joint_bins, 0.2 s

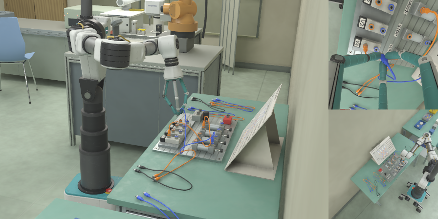R joints 99 55 -102 141 76 -89 103, 462 -194 160, 19 -12 -97, 93 -29 22, 10, tips 0 -12 199, 10 5 199, -10 5 200. Torso joints 345. Base. Camera 688 -1800 787, -17 92 -36, 98 19 3

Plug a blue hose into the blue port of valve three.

112 118 118 124 98 132 145 0 128 128 128 128 128 128 128 128 128 128 128 128 128
